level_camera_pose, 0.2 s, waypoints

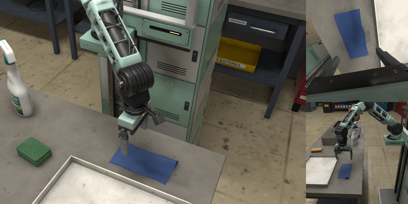R -17 722 660, 1 100 0, -43 0 -90, 110. Camera 1731, 3 66 75, 100 -5 0
R496681415501600500457500410110

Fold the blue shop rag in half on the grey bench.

R494671427500600500456501410110
